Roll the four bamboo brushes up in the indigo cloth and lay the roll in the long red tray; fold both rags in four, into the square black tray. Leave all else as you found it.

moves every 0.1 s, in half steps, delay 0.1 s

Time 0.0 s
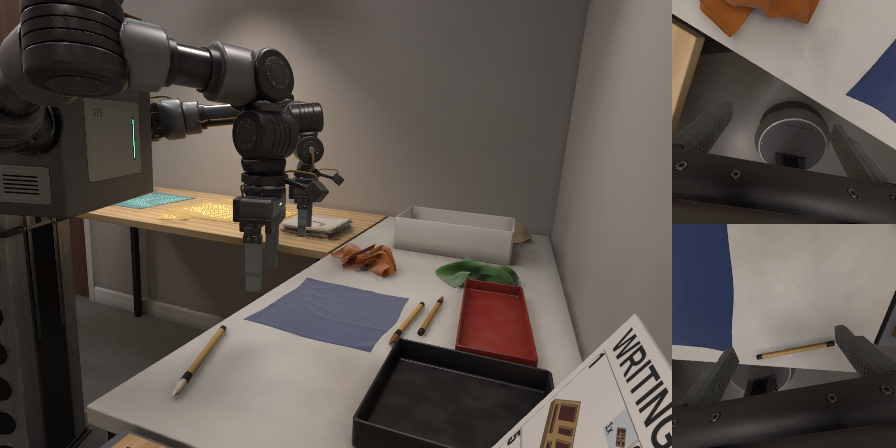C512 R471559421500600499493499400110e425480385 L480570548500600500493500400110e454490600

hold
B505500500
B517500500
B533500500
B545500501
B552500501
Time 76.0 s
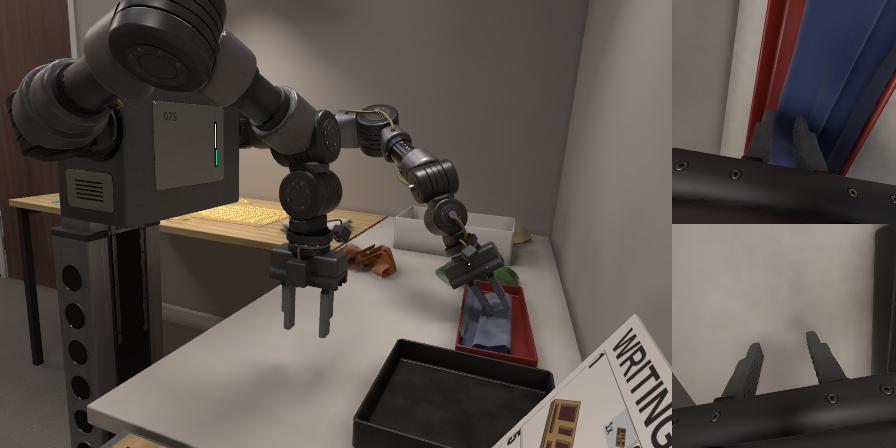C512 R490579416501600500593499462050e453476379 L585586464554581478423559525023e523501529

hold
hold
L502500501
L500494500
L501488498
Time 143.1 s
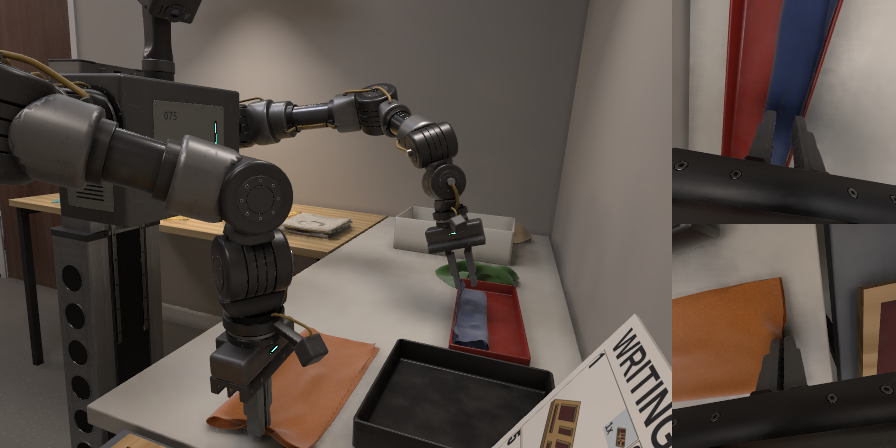C512 R477592375503600508463508408003e422501351 L568576471529595488410531529020e523488530

R494504491497484501508
R494504491497482501519
R494504491497478501500
R495496497496476500500
R496488500496476500500
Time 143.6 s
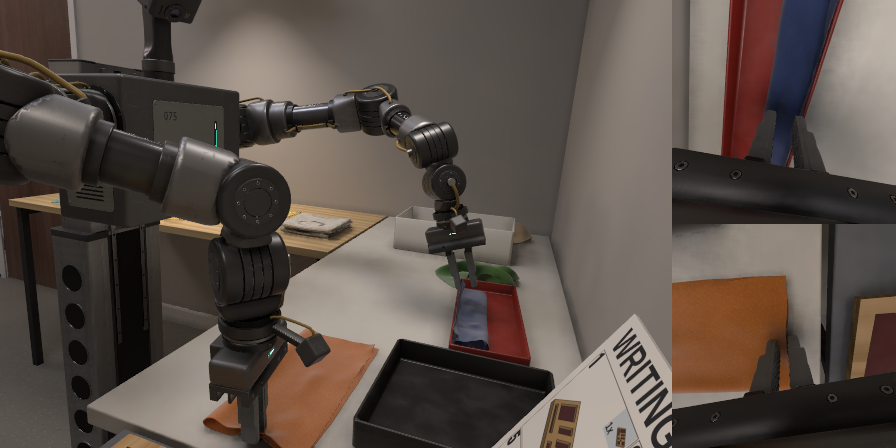C512 R476592373502600506479506402019e422500350 L569576470529595488410531529020e523488530

R498482503496474500500
R498472503497472501500 L500500500
R498464503497472501500e502468504
R497462505497474501500e503458507
R493464508496474500500e501458505
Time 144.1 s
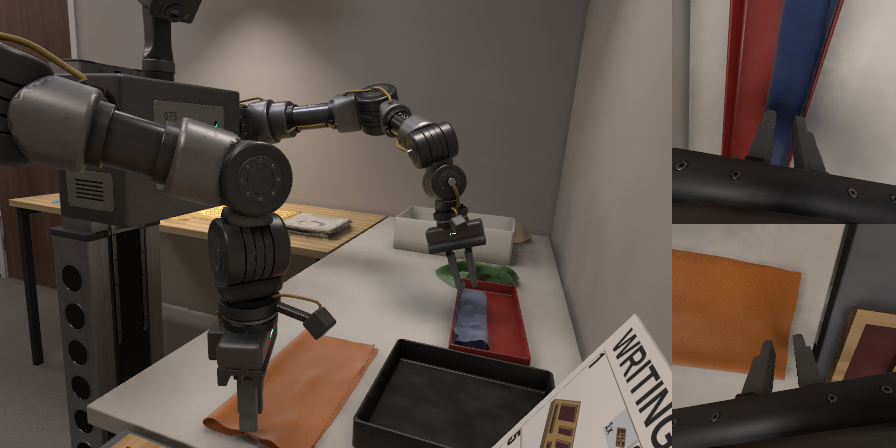C512 R475586373501600503503503400022e422493351 L569576470529595488410531529020e523489530

R489468514497474501500e500466504
R484474523497474501500
R480480537497476501500
R479478550497478501500
R479480558499480502500e514478511
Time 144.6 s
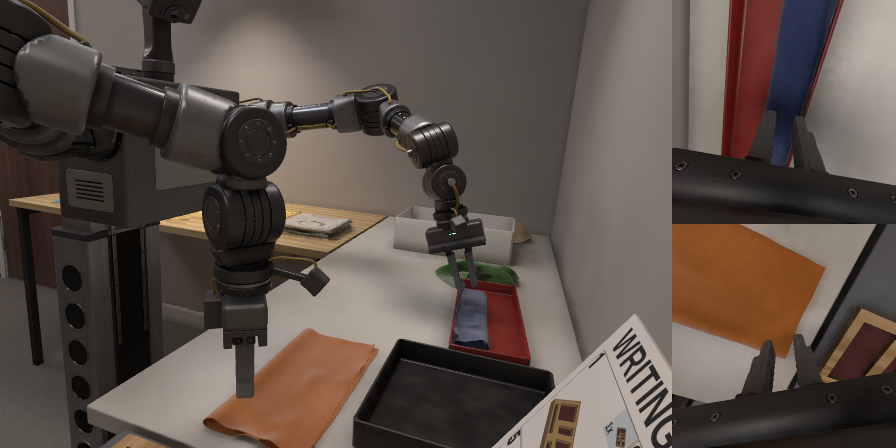C512 R472578380501600500526500403022e422487352 L569576470529595488410531529020e523488530

R478482559499482502500e518466516
R480486549499486502500e519466519
R483490539499490502500
R490496520
R496498507500498500500
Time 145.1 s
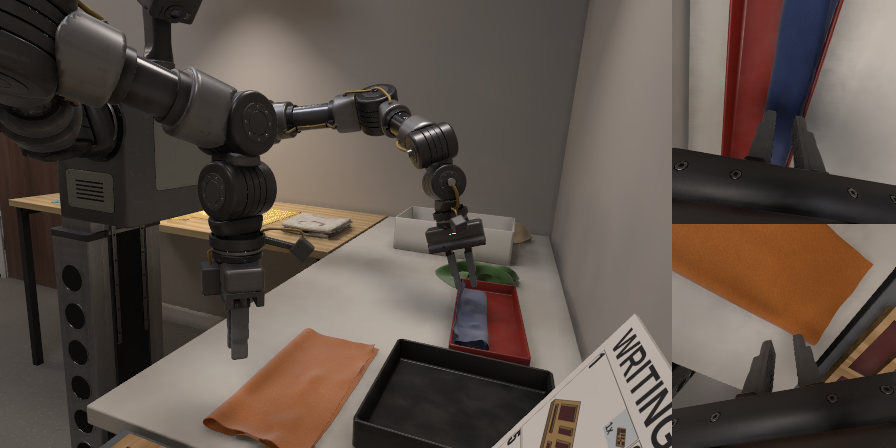C512 R467575392500600499538499408022e426481356 L569576471529595488410531529020e523489530

hold
hold
R502500501
R503500502 L501500505500498500500 B500500499
R504500505500498500500 L501500505 B500500496
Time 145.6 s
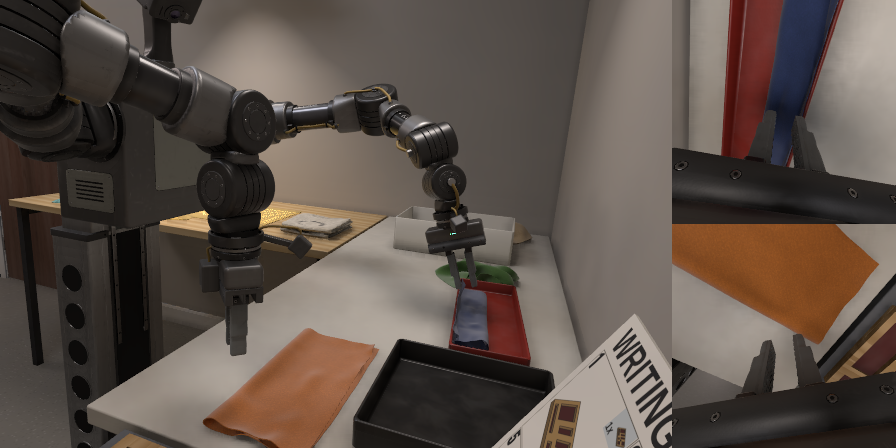C512 R467574392500600499538499408022e426481356 L569576471529595489410531529020e523488531

R504500505 L502500508 B500500493
R505500503 L501500510500498500500 B500500491
R509500505500498500500 L502498515 B500500489
R514498508500496500500 L504498521500496500500 B500500486
R516498512500496500500 L505500526500496500500e505492519 B500500483
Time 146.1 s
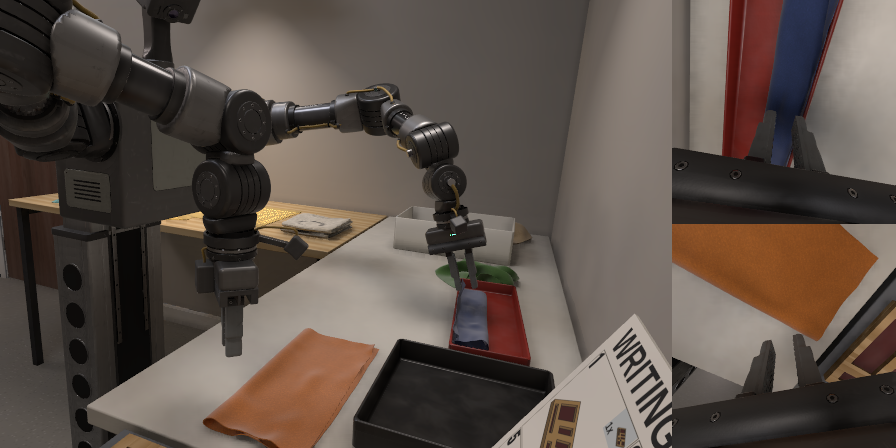C512 R465574391500600499537499407022e423481356 L568576468529595488410531530020e524488529

R520500514500496500500 L506500529500496500500e505492522 B500500482
R523500516500494500500 L508498537500494500500e507492530 B500500481
R526500518500492500500 L508500545500492500500 B500500479
R530500520500492500500 L511500548500492500500 B500500478
R532500521500492500500 L509500550500492500500 B500500477
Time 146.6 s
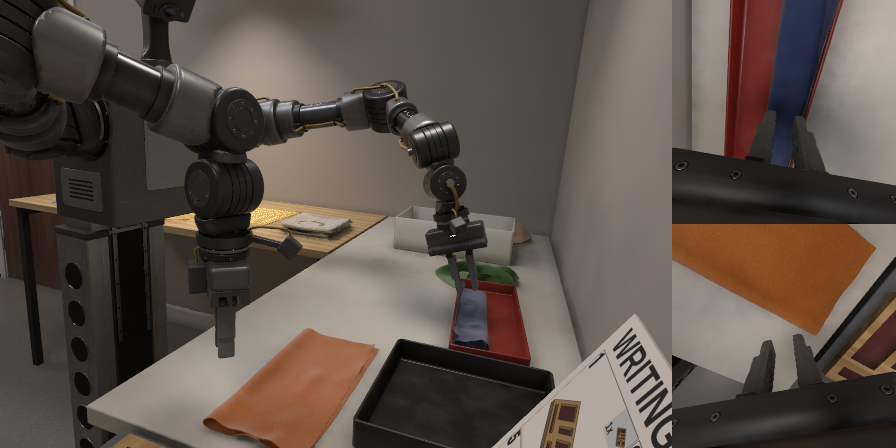C512 R463574390500600499536499407022e419480357 L567576465529595487411531532020e528486527

R534500521500492500500 L510500553500492500500 B500500477
R533500522500490500500 L509500555500492500500 B500500476
R535500523501490498500 L513500557500490500500 B500500476
R535500523501492498500 L513500557500490500500 B500500477
R537500524500492500500 L512500558500490500500e508492545 B500500477
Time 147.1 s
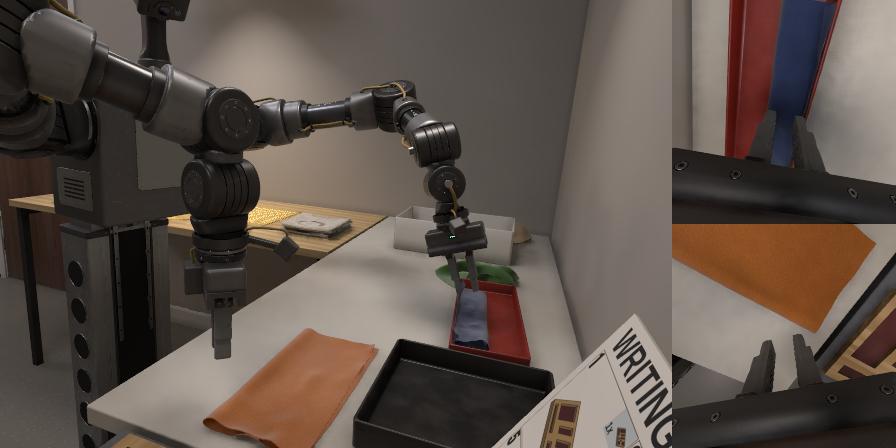C512 R463574390500600499535499406022e416481360 L567576464529595487411532532020e534486528

R537500524500490500500 L512500558502490501500 B500500478
R535498523500490500500 L511500556502492501500 B500500479
R534498521500492500500 L510500553500492500500 B500500481
R532500521498492499500e533494522 L511500551500492500500 B501500483
R530500520498492499500e530496520 L511500548500492500500 B501500485
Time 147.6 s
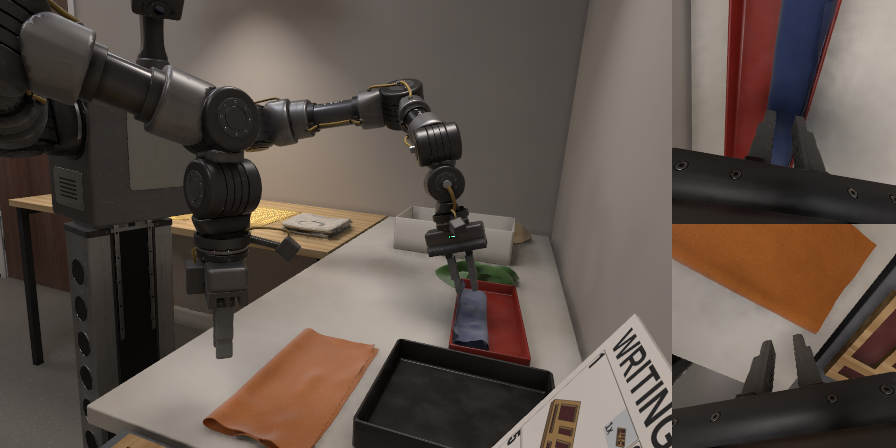C512 R463574390500600499536499407022e415480364 L567576465529595488411532532020e538485529

R529500518500494500500e526496518 L509500543500492500500 B500500487
R526500515500494500500 L508500537500494500500 B500500489
R520498514500494500500 L506498532500496500500 B500500492
R516498512 L504500528500496500500 B500500494
R513500510500496500500 L503500523500496500500
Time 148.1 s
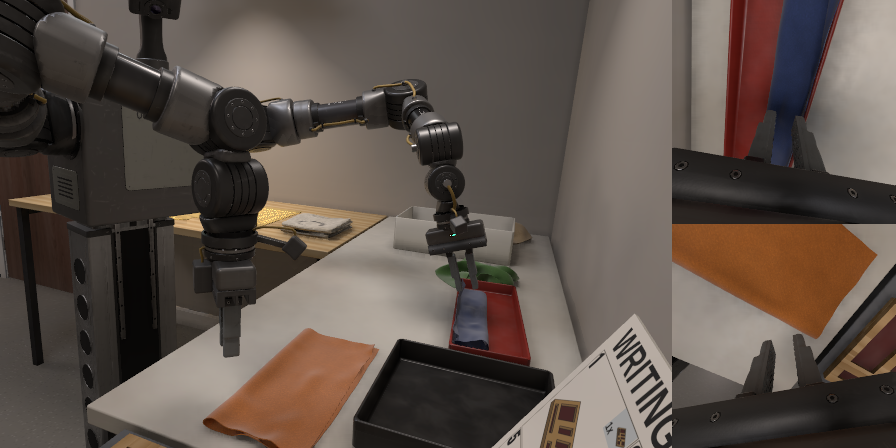C512 R465574391499600499537499407022e416480367 L568576468529595488410532530020e540485532

R510500506 L502500515
R509500505501498498500 L503500514500498500500
R507500504 L503500511
R503500502500498500500
hold
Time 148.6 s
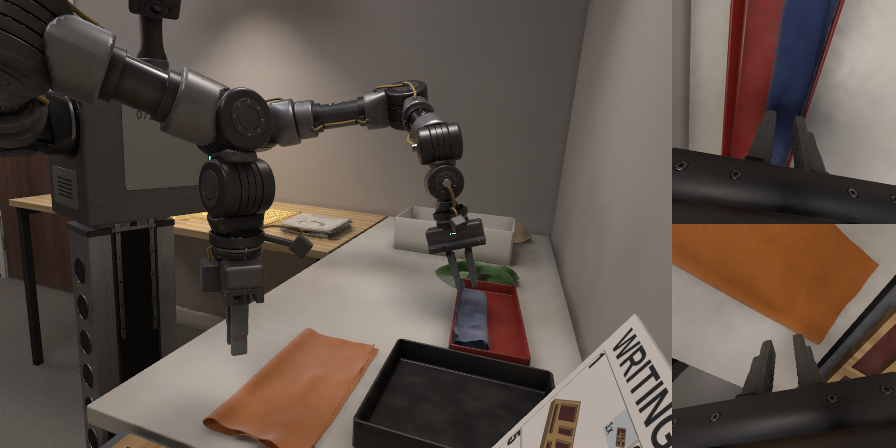C512 R467574393500600499539499408022e417480368 L569576471530595488410532529020e540485534

hold
L503506495503500507500
L505512491506500513500
L508518486508500519500
L510520487508500521500
